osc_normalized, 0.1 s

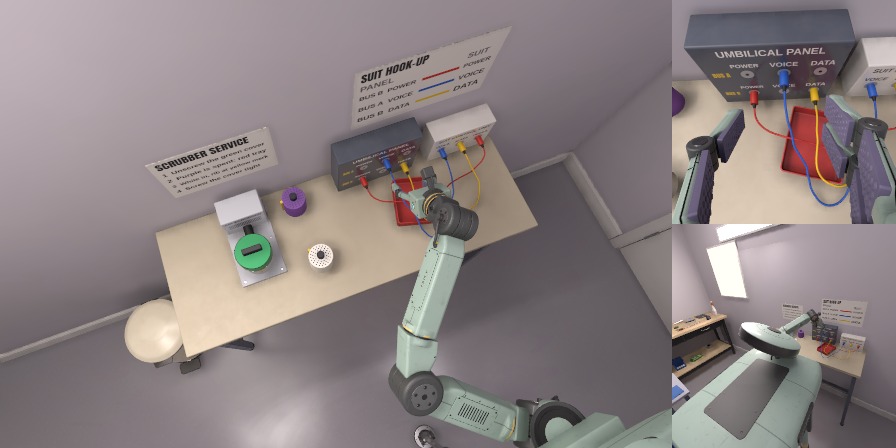R 881 1 265, 69 -11 -72, -16 -99 -1, 70. Base. Camera 579 373 1268, 28 -14 -95, -45 -89 0

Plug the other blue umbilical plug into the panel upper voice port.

done
